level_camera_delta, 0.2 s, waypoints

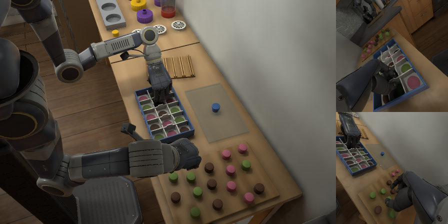R 27 690 354, -2 100 3, 74 -1 67, 18, tips 15 24 124, 15 70 125, 6 43 74, -10 40 66, -21 39 60. L -42 826 712, 2 100 -4, -36 5 93, 1, tips 15 -38 124, 24 -53 126, 6 -54 125, -10 -40 63, -22 -39 57. Base. Camera 852, 0 79 61, 100 0 0

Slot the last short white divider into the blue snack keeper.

R494533517510485507499t500500500i500500500m500500499r500500499l500500500 L500499500500500500502t500501500i500498500m500498500r500500500l500500500 B500500500
